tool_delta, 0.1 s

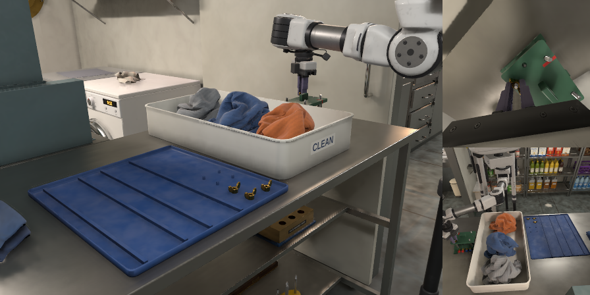R 299 291 1432, -1 100 0, 29 0 -96, 15. Base. Camera 403, -1 33 94, 100 3 0

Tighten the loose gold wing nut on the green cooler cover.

R501500500500500538493 B500500500
